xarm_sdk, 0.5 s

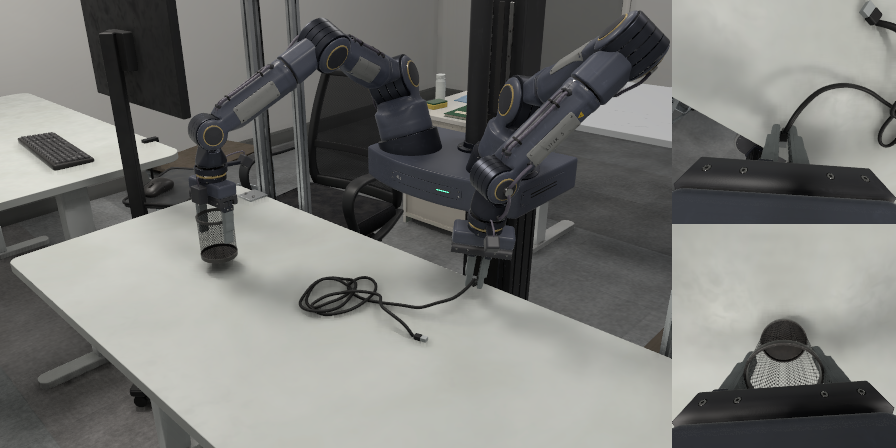R 643 -195 86, 5 0 -100, -5 100 0, 79. L 382 302 45, -4 -17 -99, 60 -79 11, 11. Camera 1326 954 679, -61 -68 -41, -73 68 -4
right.set_servo_cartesian([642.7, -194.7, 86.1, -179.9, 2.7, -177.0])
right.set_gripper_position(613)
left.set_servo_cartesian([381.7, 301.8, 45.5, 173.6, 7.5, 36.2])
left.set_gripper_position(85)

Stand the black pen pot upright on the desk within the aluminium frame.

right.set_servo_cartesian([596.9, -212.6, 86.2, -179.9, 2.8, -177.0])
right.set_gripper_position(526)
left.set_servo_cartesian([381.6, 301.7, 45.6, 173.6, 7.4, 36.2])
left.set_gripper_position(0)
